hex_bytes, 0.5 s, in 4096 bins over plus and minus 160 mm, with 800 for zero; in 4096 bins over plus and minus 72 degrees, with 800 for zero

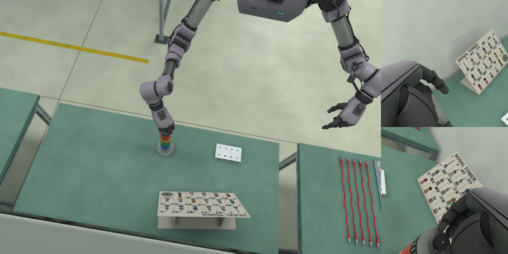R -2 1130 505, 0 100 -1, 60 -1 -80, 28, tips 15 26 124, 22 68 125, 5 68 125, -11 40 66, -27 38 59. L 671 898 462, -22 97 12, 38 -3 93, 48, tips 15 -3 124, 24 -90 126, 5 -43 74, -11 -40 66, -27 -38 59. Base. Camera 1452, 9 91 41, 99 -10 0

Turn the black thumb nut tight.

7FC8088088057FFA85CC08048317FD7FF7CC8078007CC8008008008008008008008008008008008008007F1800800800800800800800800800800800800800800800800800800
